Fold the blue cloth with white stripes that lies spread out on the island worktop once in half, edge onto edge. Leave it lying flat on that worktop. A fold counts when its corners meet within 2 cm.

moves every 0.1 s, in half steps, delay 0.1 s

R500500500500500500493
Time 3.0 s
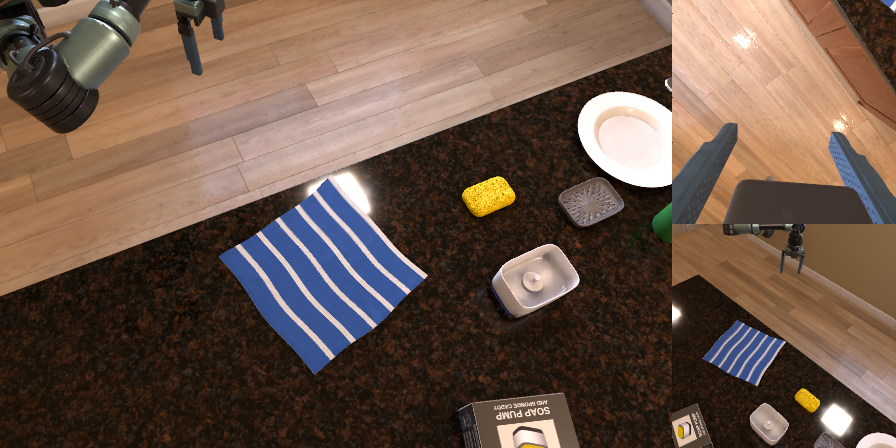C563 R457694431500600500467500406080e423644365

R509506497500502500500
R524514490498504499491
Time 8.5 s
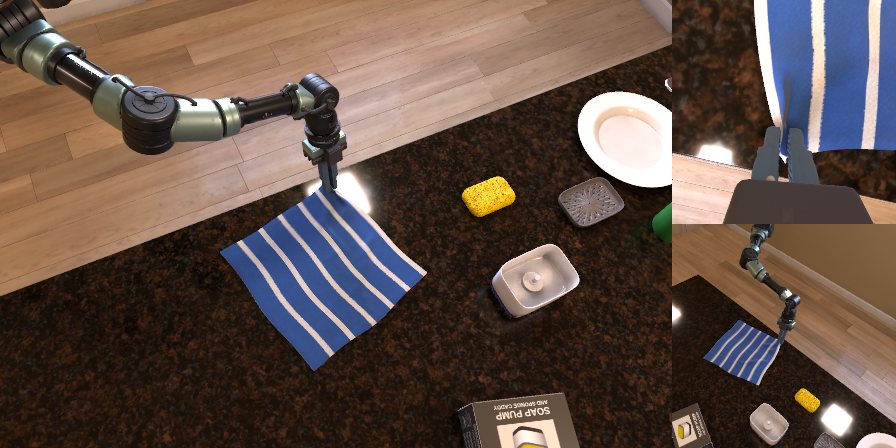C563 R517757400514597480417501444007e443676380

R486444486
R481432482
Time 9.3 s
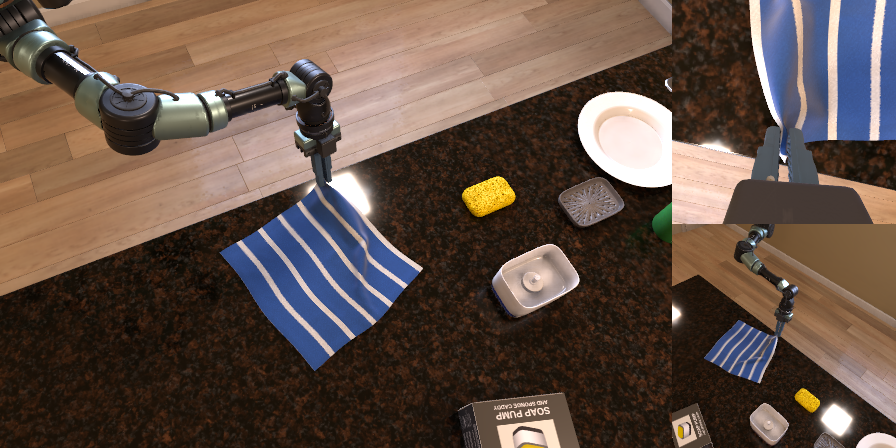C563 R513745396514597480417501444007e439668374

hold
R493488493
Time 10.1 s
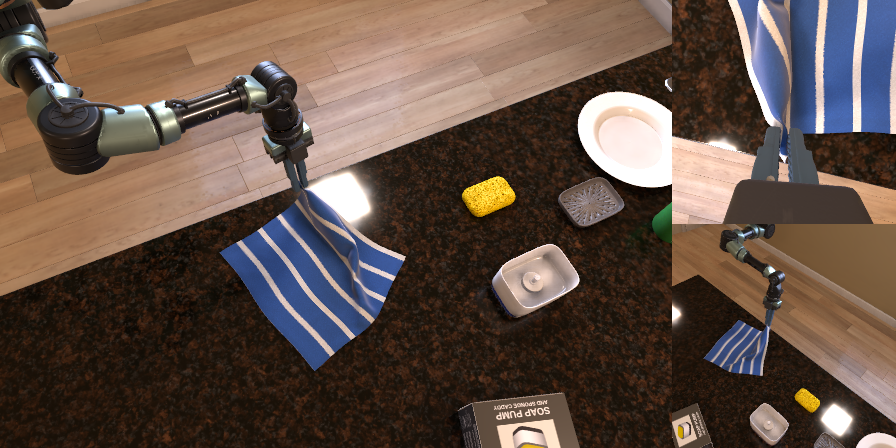C563 R499734385520597485417508445007e424661361

R424518444519500479500
R428536446519500479500e359542456
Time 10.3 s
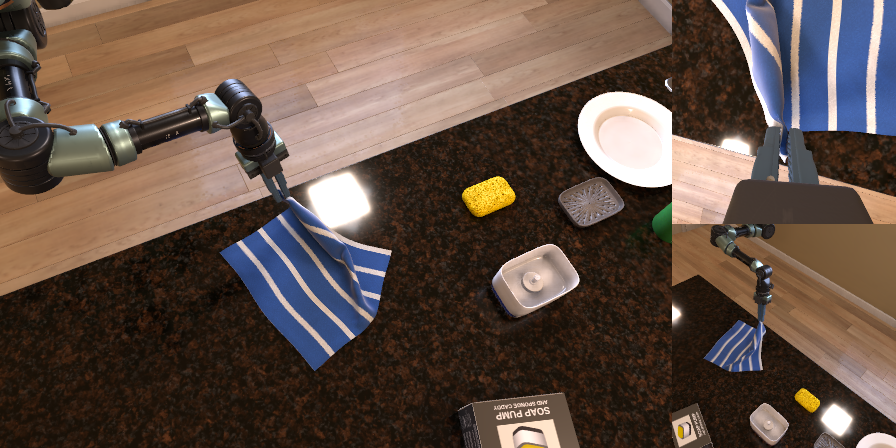C563 R490734379528596492418519446007e410662353

R433548450519500479500e365552472
R443554456517500482500e384554489
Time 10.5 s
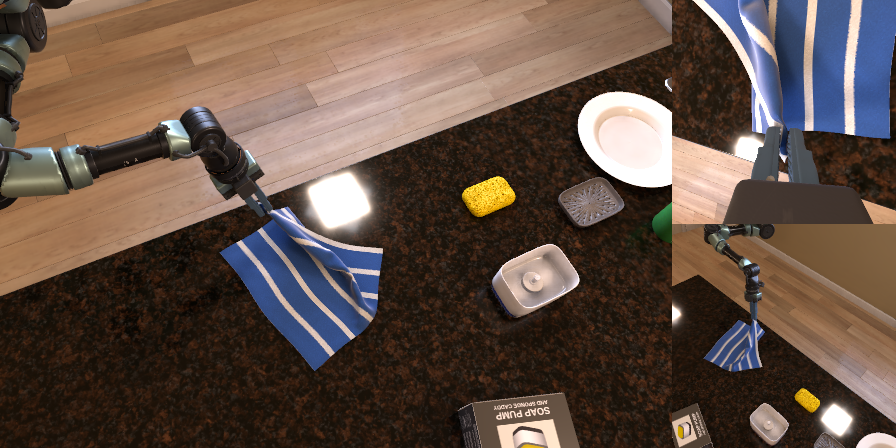C563 R481740372537593500421532448007e387670347

R454554464514500486500e408548501
R469540474508500491500e439538505
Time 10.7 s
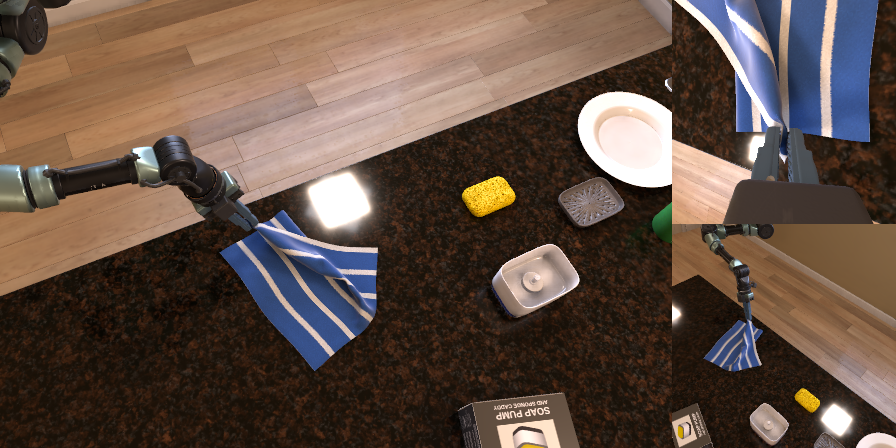C563 R477745369541591504422538449007e381673347

R482526483505500496500e466520504
R491514492
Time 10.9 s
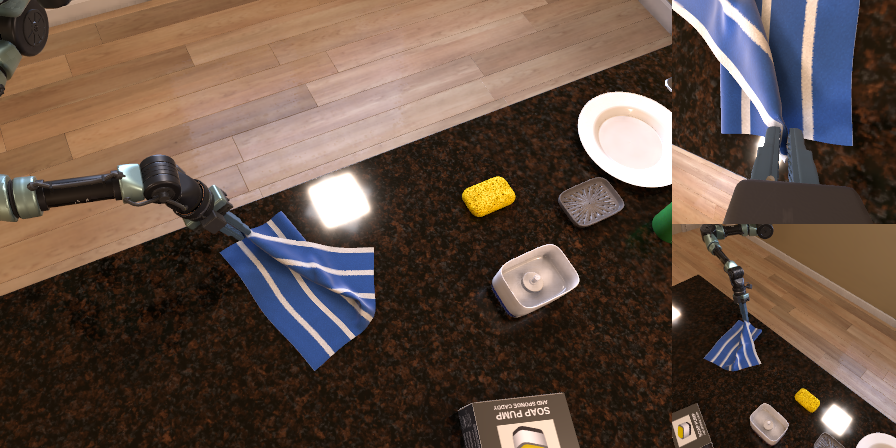C563 R474748366544589507424541450007e374677347

R497504498500500500500
R500500500
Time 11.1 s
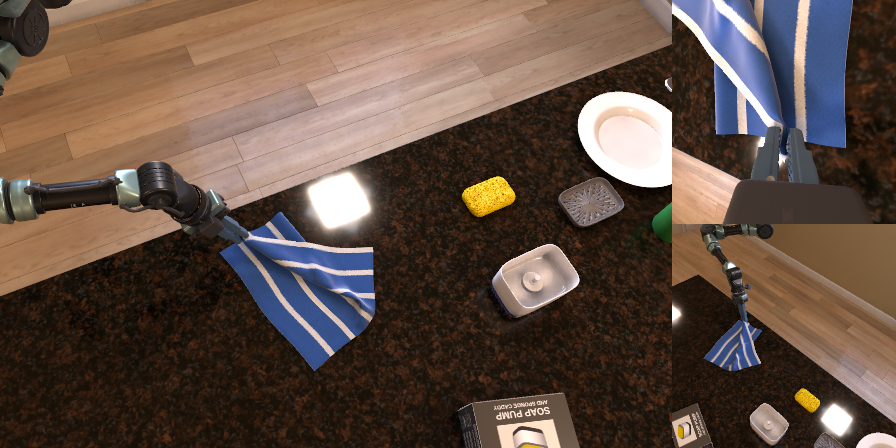C563 R473749365545589507424542451007e372678347

hold
R498500499
R488502489
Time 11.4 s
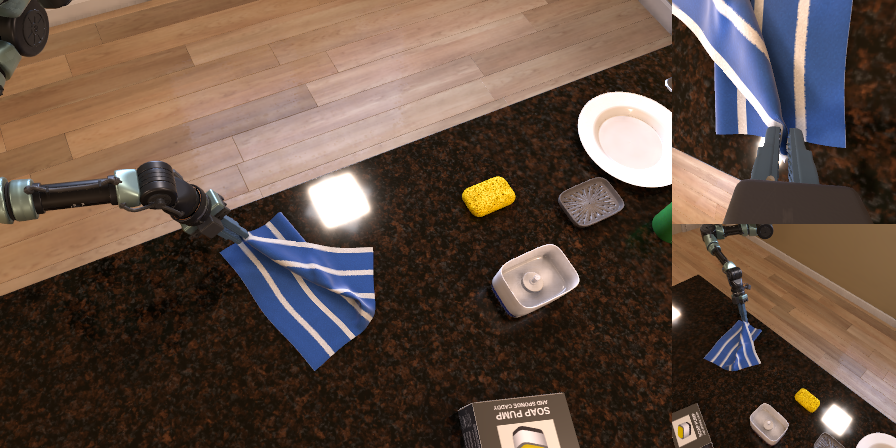C563 R473749365545589507424542451007e372678347

R479506481498500499500
R477512480
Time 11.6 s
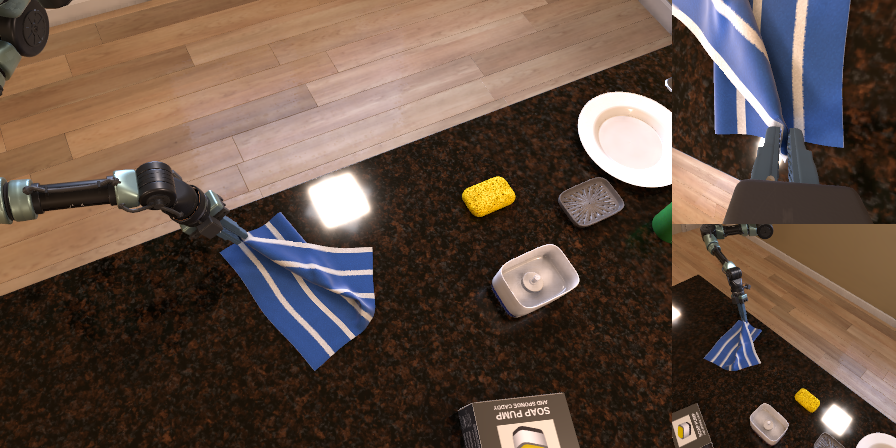C563 R472750365544589507424542451007e371678348

R480518484
R486522488
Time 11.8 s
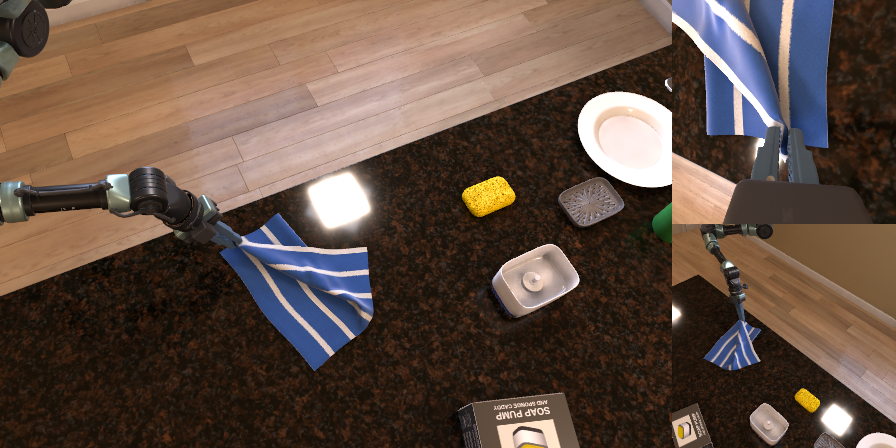C563 R469751362545589507424542450007e368679348

R494520494500500500511
hold
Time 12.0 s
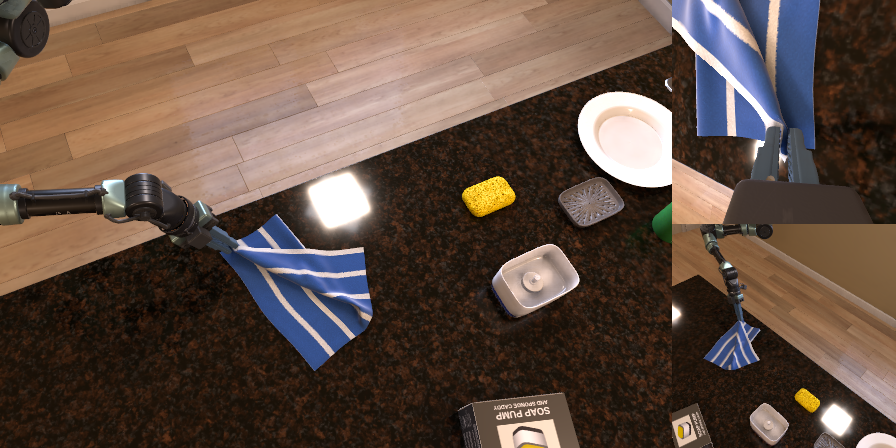C563 R468753361545589507424542450007e366680349

R500502500500500500507
hold
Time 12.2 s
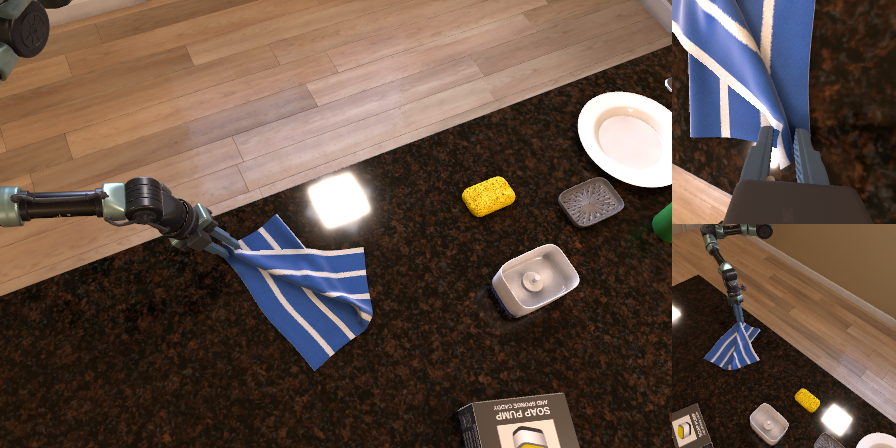C563 R468754361545589507424542450018e366681349

R500496500500500500503
R506482502
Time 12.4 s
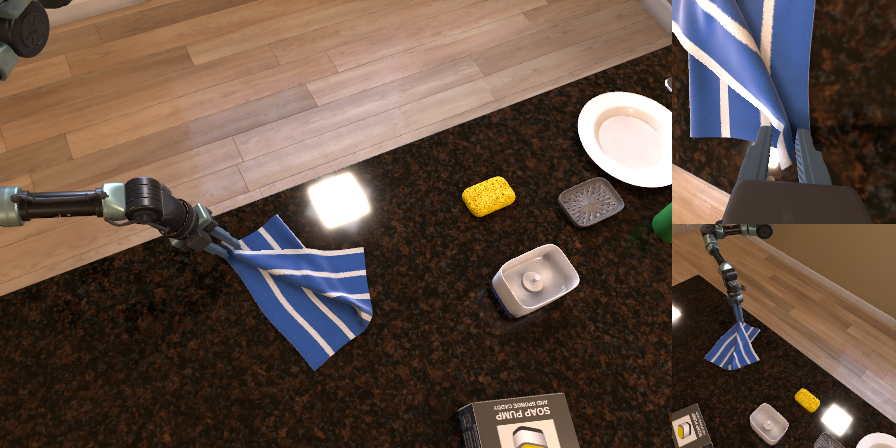C563 R468754361545589507424542450020e366681349

R515466503499498502503
R540452508492494504500e553466490
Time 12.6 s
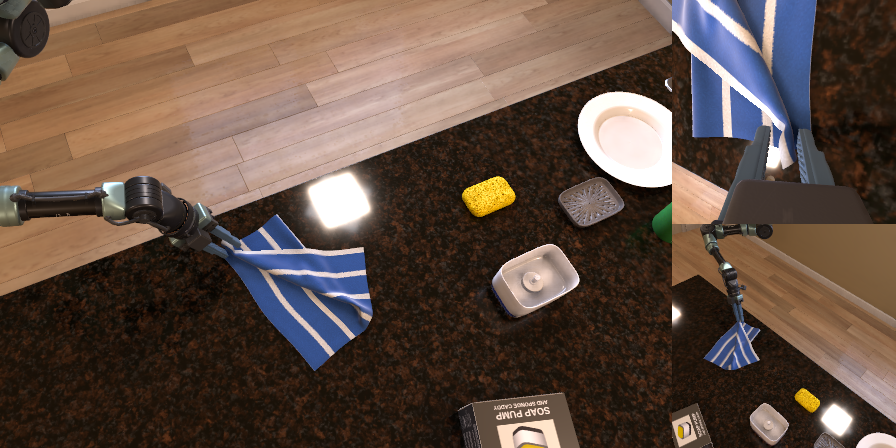C563 R469752361545589507424542450026e367679348

R570446511487488505503e585454488
R591458511483484508500e613460494
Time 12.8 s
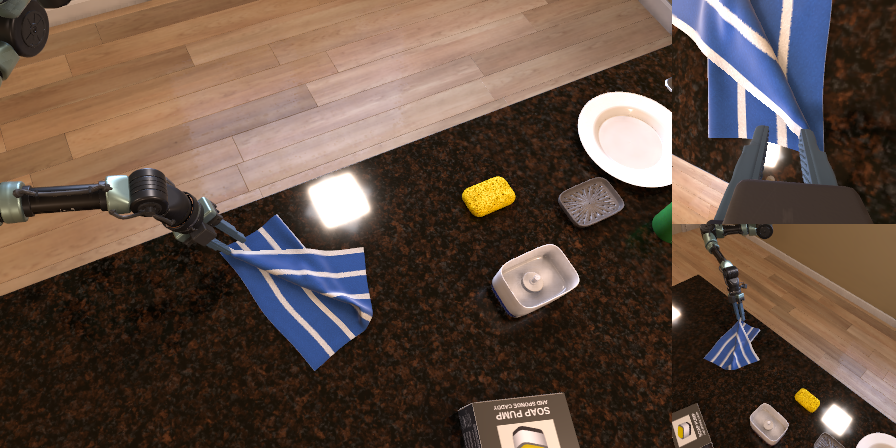C563 R474746362543590505425539446029e376674347

R600472509480480508504e620474504
R604482510479480510500e626478517
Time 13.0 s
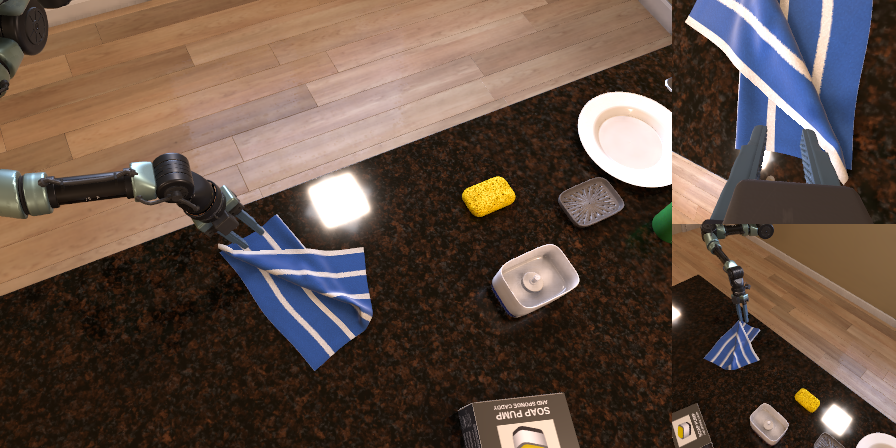C563 R485742363540592501428532439033e390671347

R604494510476478510503e627482530
R605502508476478510500e623490542
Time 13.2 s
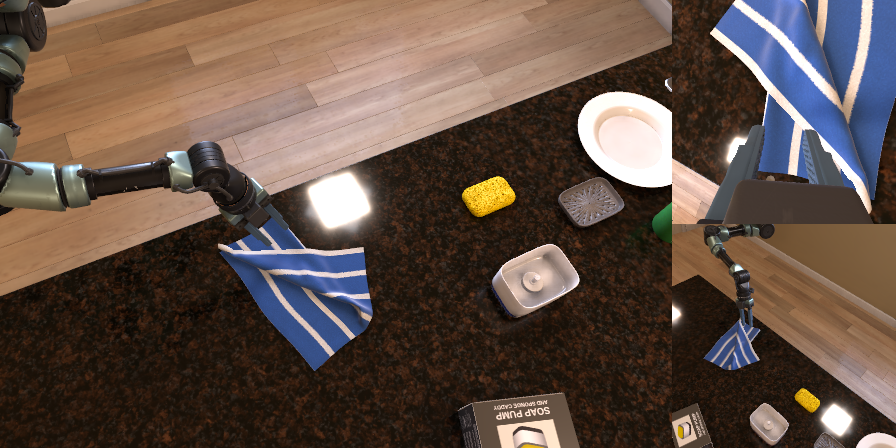C563 R496741364536593497432524431036e404669350

R605510505477478509500e617500552
R603522504478480507500
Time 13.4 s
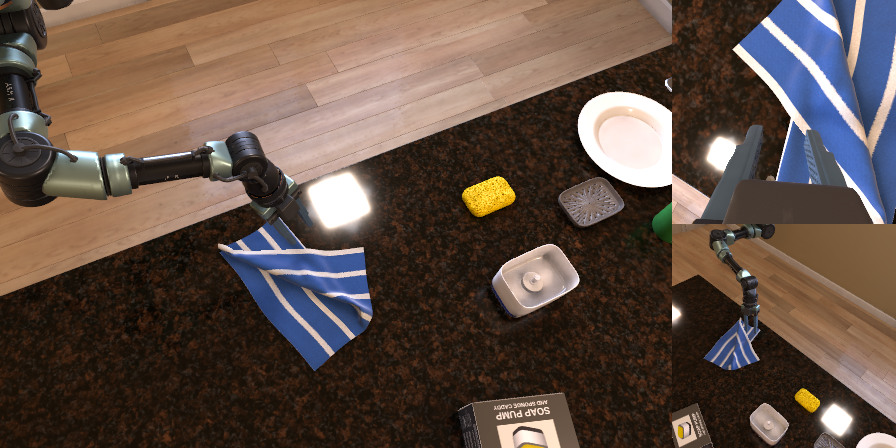C563 R505741365534594493436517425036e411669353

R601532503478482507500
R588542499484486506500
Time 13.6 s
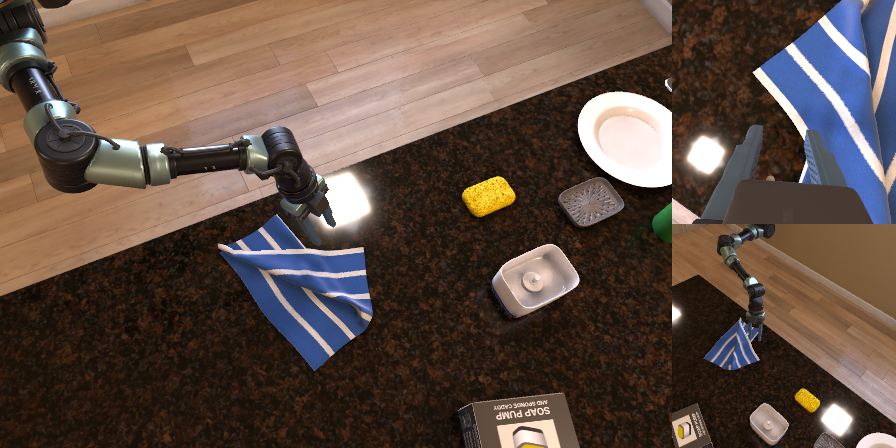C563 R519744366531594487443507418036e429672364

R573548496489490502500
R546542492493496500500
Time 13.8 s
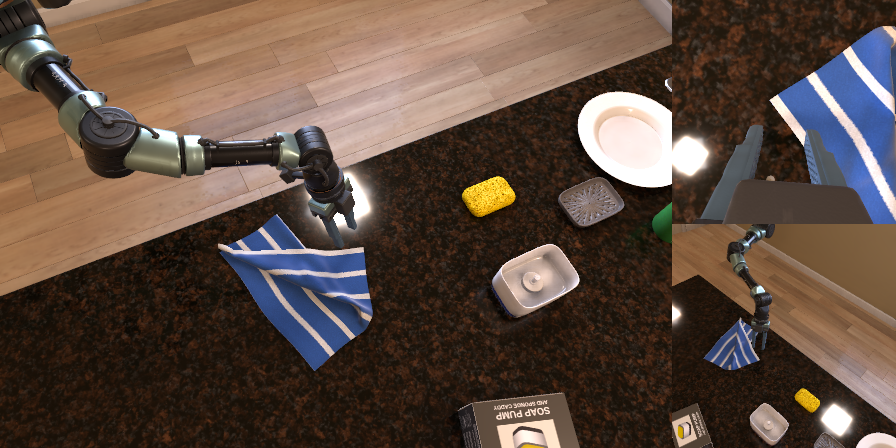C563 R526747366529594484446503416036e434674369

R523532491
R507518493
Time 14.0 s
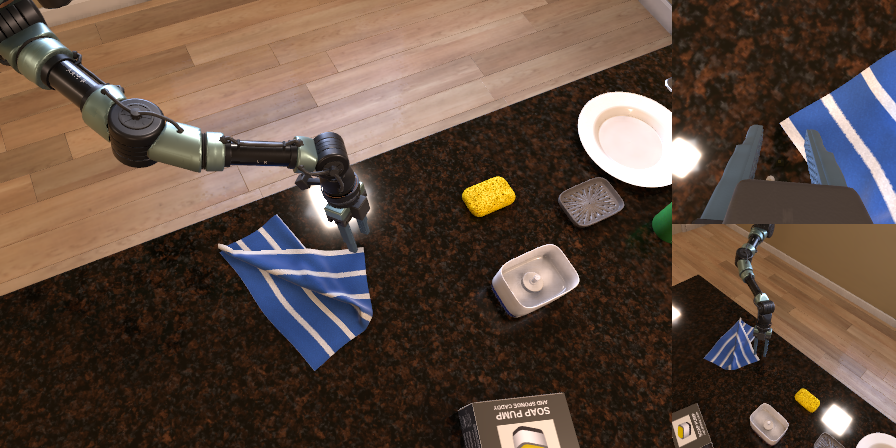C563 R533752365529594482448500415036e441679377

hold
hold
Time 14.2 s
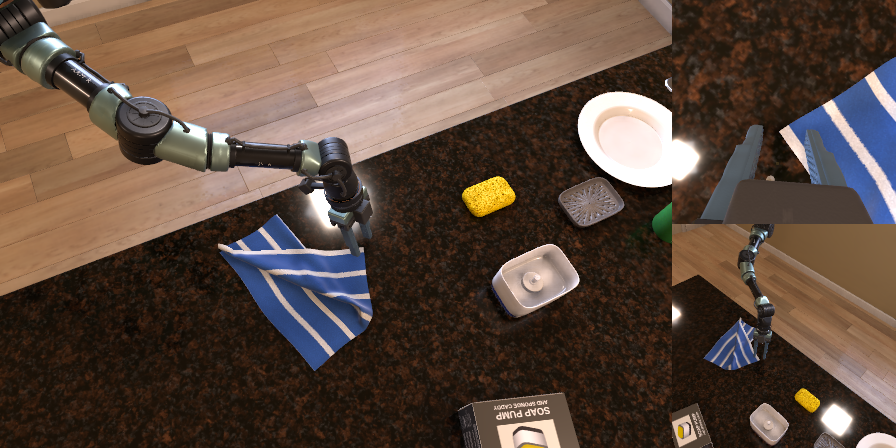C563 R533754365529594482448500415036e441679377

hold
hold
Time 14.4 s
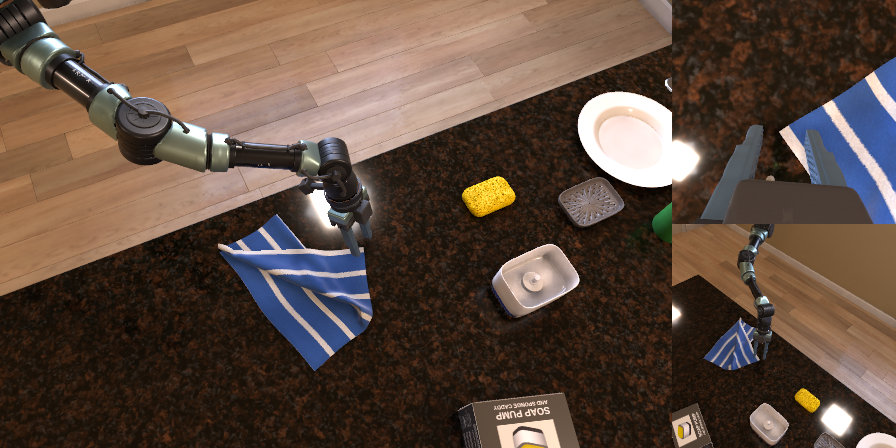C563 R533754365529594482448500415036e441679377

R501502498
R501506496
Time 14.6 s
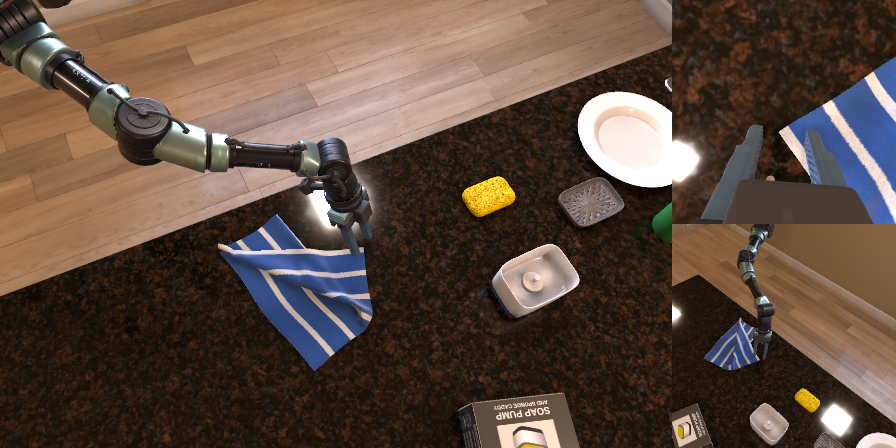C563 R533754365529594482448500415036e440679377

R501510496
R501512496
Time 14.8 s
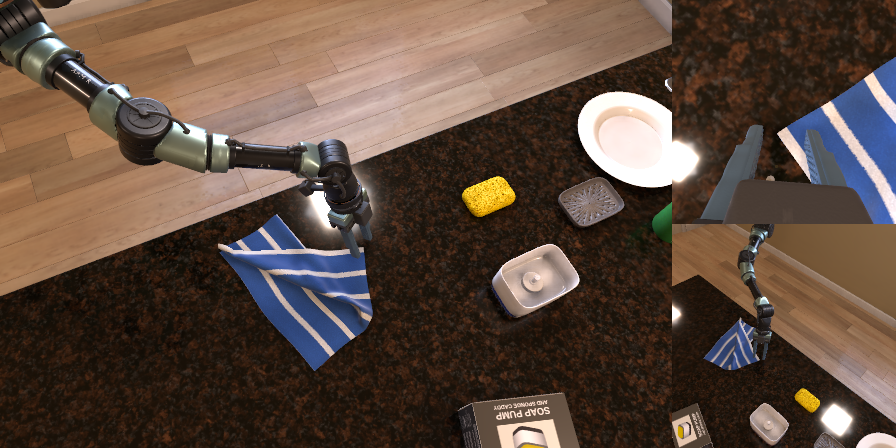C563 R533755364529594482448500415036e441680377

R501510496
R502508497
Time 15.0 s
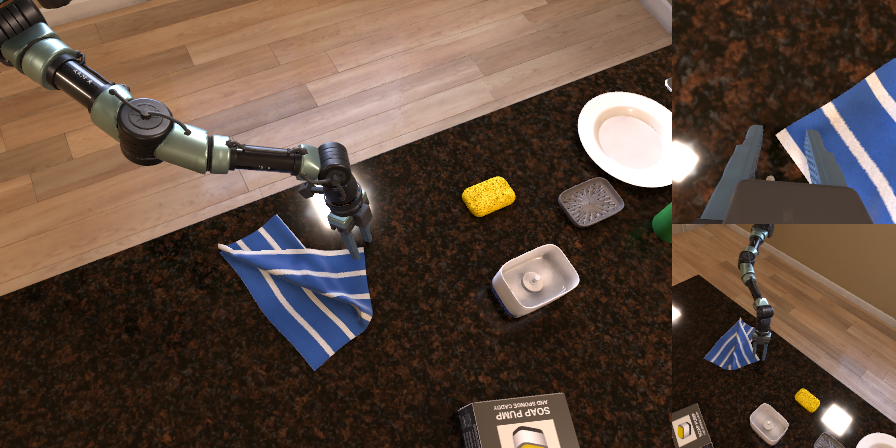C563 R533756364529594482448500415036e441681378

R504506498500498500500
R503508499
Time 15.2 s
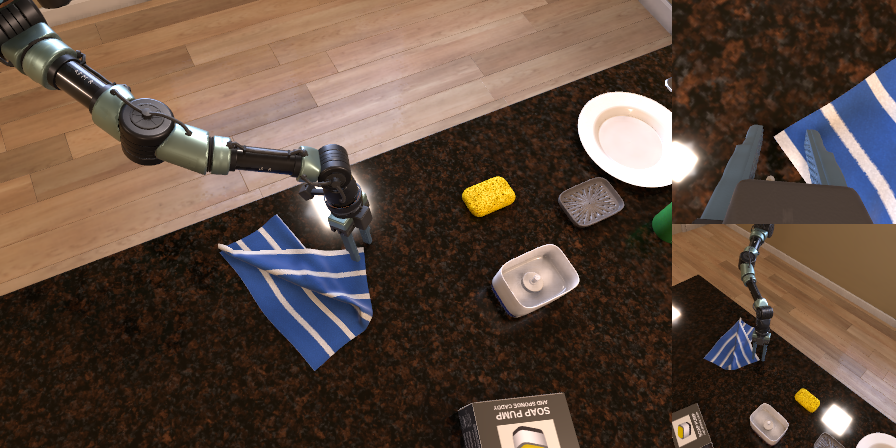C563 R534757364529594482448500414036e441681378

R504510498
R500500500
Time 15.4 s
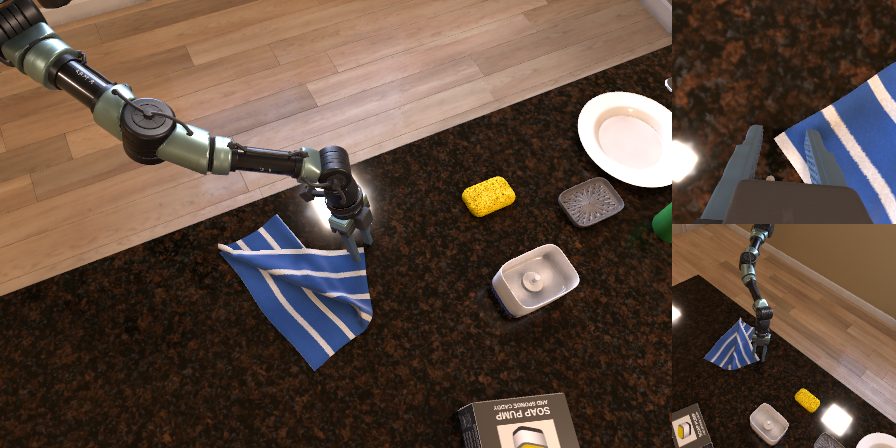C563 R534757363529594482449500414036e441682379

hold
hold
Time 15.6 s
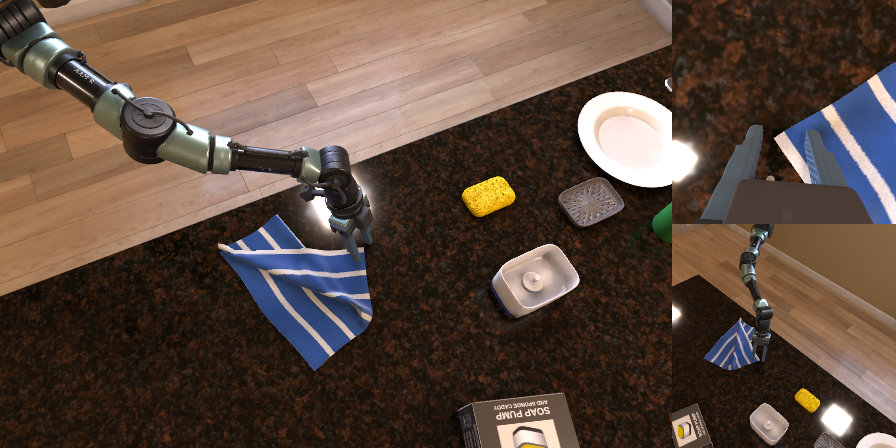C563 R534757363529594482449500414036e441682379

hold
hold
hold
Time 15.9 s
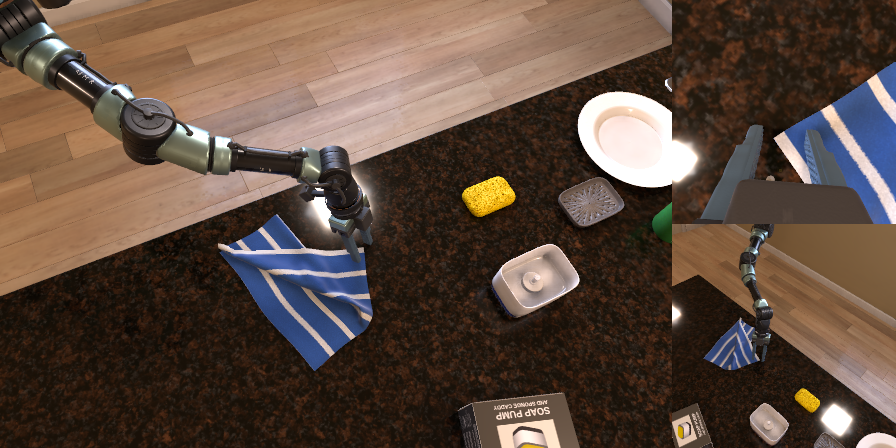C563 R534757363529594482449500414036e441682379

hold
R500502500
R500504500500500500491
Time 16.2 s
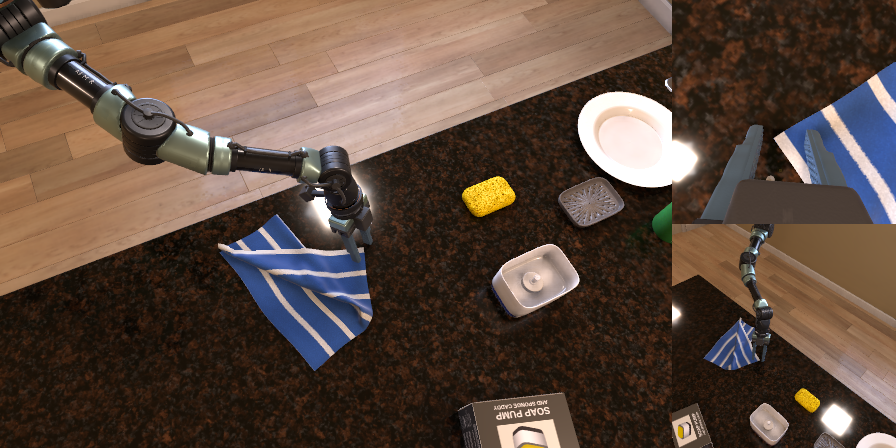C563 R534757363529594482449500414036e441682379

R499504497
R498504496502500501490
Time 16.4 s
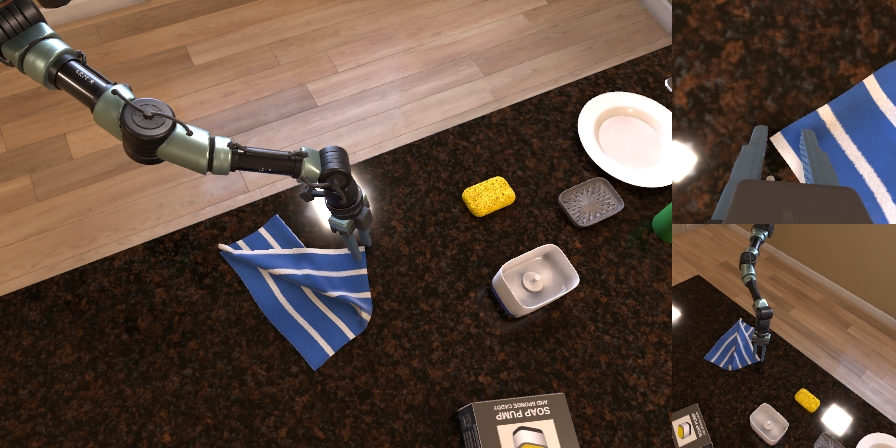C563 R534757363529594482449500414027e441682379

R498504496
R498504496500500500491
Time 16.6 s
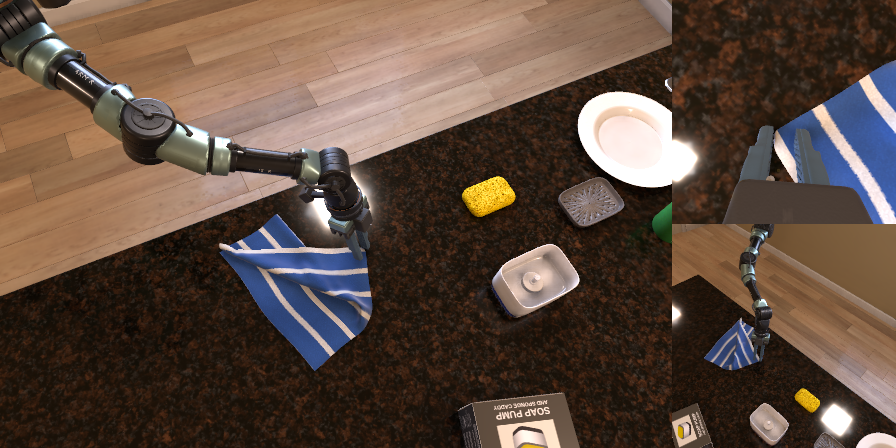C563 R534757363529594483449500414018e441682379

R496504495
R496504495500500500495
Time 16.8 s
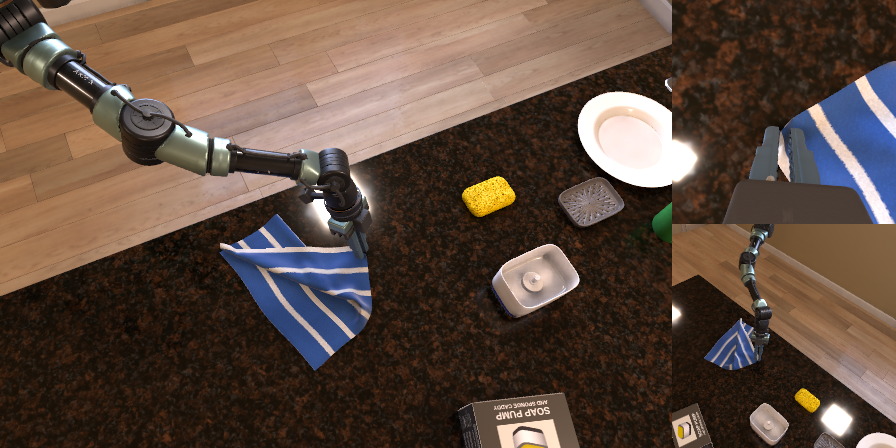C563 R533757362529594482449500414008e441682378

R494504494
R494504494
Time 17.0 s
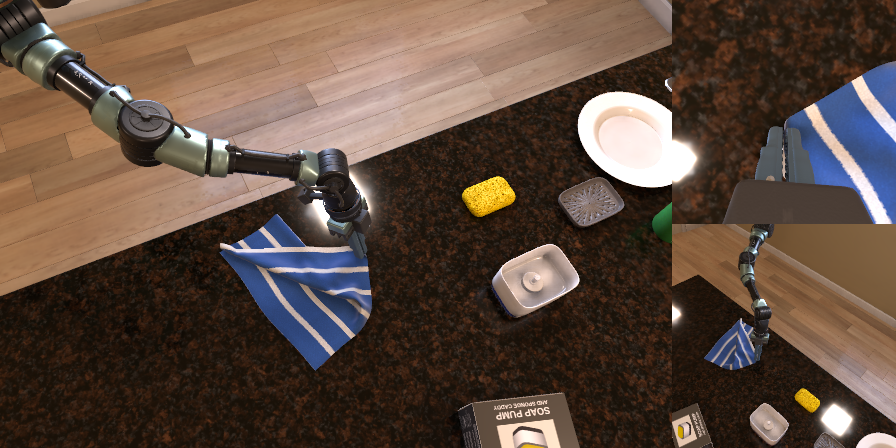C563 R533757362530594482449500414002e440682377

R497504493
R498502496
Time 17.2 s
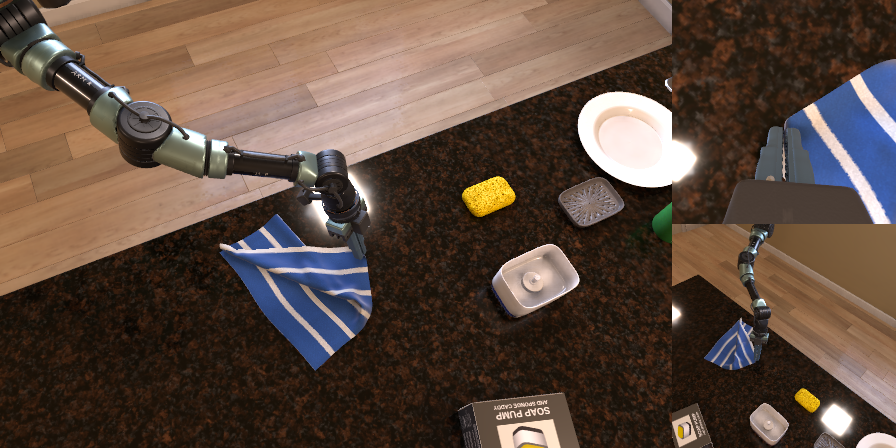C563 R533757361530594482449500414002e440682377

R496488495
R495468489
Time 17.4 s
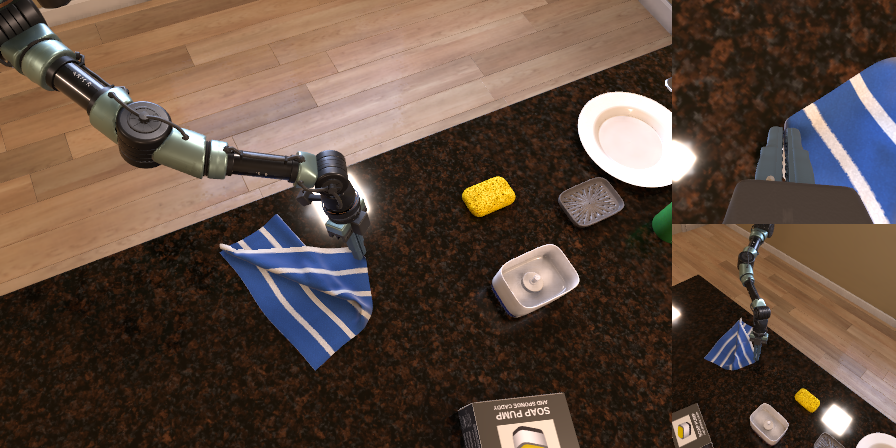C563 R532757361529594482449500414002e440682377

R493444481
R489432473
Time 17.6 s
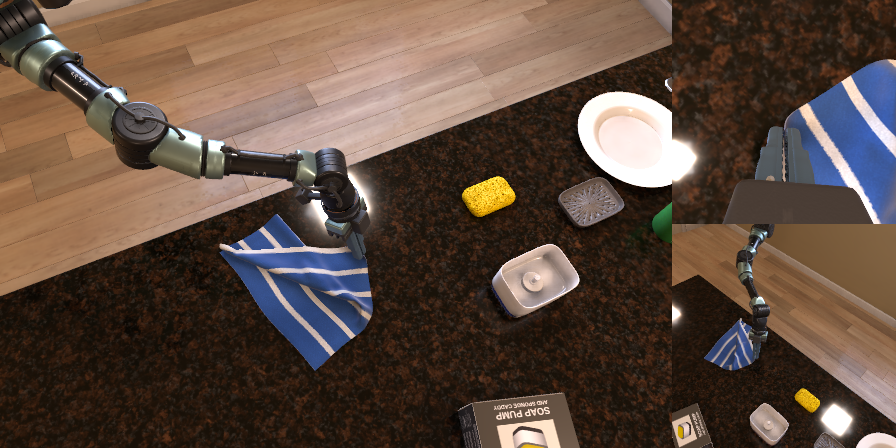C563 R532752360529594482449500414002e439680375

R493454481
hold
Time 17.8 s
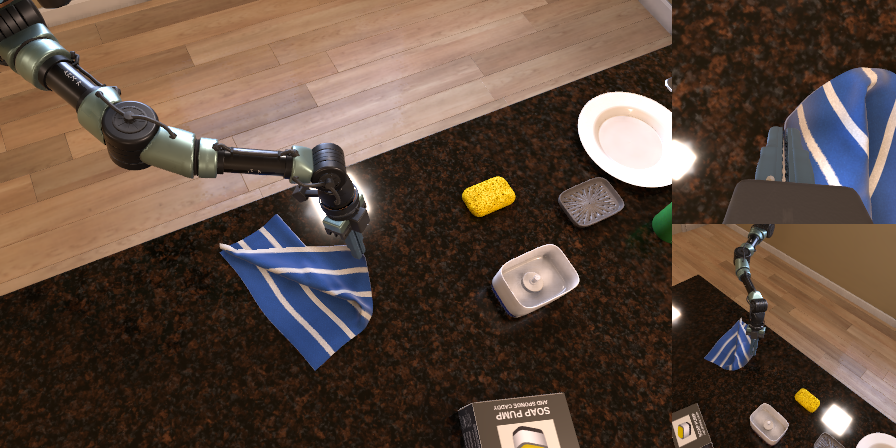C563 R531745356530594482449500414002e438677373

hold
hold
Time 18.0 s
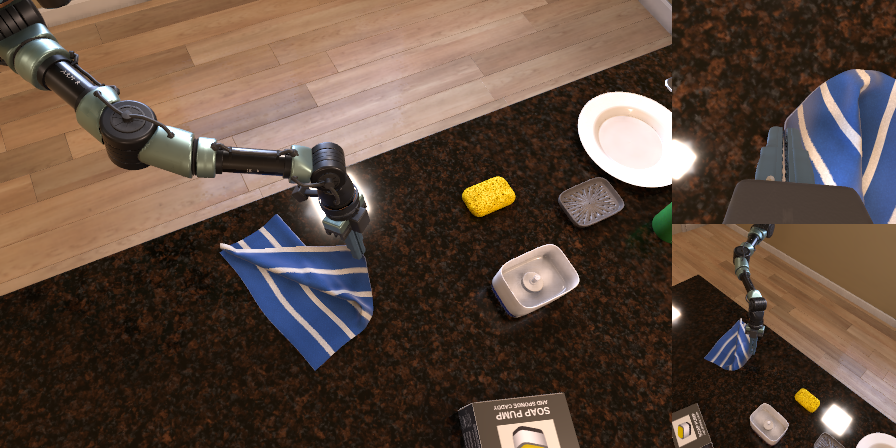C563 R531745356529594482449500414002e437676372

R496484492501500498500
R491468482502500494500
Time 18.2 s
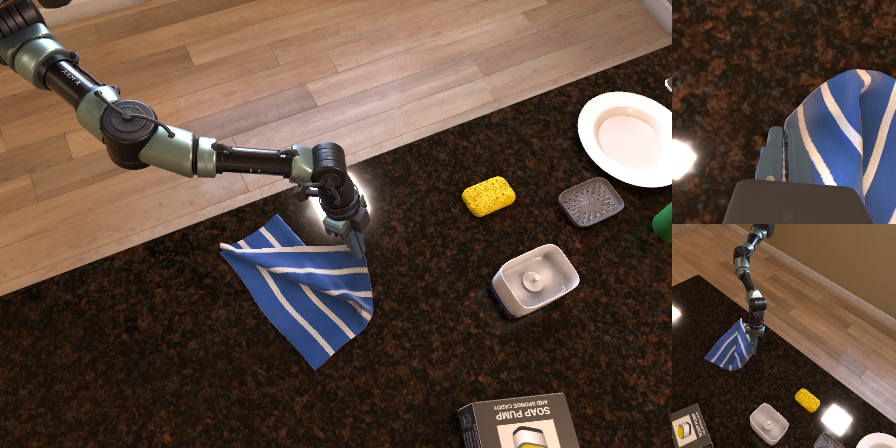C563 R530744356530594483449500414002e437675372

R482452459502498487500e453472452
R474444439503496481500
